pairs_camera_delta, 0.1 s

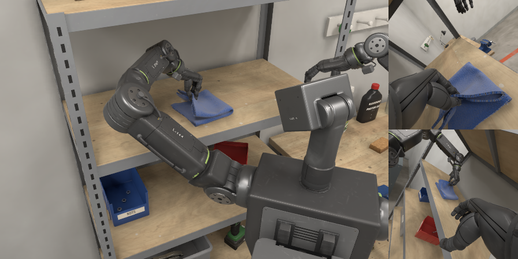R 382 -126 1097, -18 77 61, -91 -37 19, 53, tips 12 6 104, 17 72 105, 3 72 105, -10 72 102, -23 74 92. L -1 -109 1199, 7 82 57, -85 35 -40, 1, tips 11 -29 106, 17 -42 105, 3 -43 106, -10 -38 102, -24 -40 92. Camera 2010, -1 -83 -55

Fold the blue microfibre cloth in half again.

R: position x=+0 y=+0 z=+0 thumb thumb_x=+0 thumb_y=+0 thumb_z=+0 index index_x=+0 index_y=+0 index_z=+0 middle middle_x=+0 middle_y=+1 middle_z=+0 ring ring_x=+0 ring_y=+0 ring_z=+0 little little_x=+0 little_y=+0 little_z=+0 | L: position x=-7 y=+5 z=+4 rotation rx=+1.0 ry=+0.0 rz=-1.4 grip=-1 thumb thumb_x=+4 thumb_y=-26 thumb_z=-11 index index_x=-1 index_y=+14 index_z=-6 middle middle_x=+1 middle_y=+8 middle_z=-4 ring ring_x=+0 ring_y=+0 ring_z=+0 little little_x=+0 little_y=+0 little_z=+0
